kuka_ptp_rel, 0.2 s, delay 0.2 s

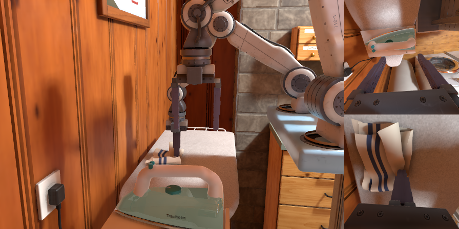R joints 3 48 106 0 26 -93, 707 -209 911, 0 0 -100, -100 0 0, 0. L joints 9 5 121 0 55 81, 591 235 1146, -2 0 -100, -100 0 2, 80. Torso joints 807. Camera 527 915 1319, 17 -96 -21, -98 -17 0

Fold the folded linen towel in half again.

R: PTP_REL {A1 -0.02, A2 -0.06, A3 0.17, A4 0.00, A5 -0.12, A6 0.02}
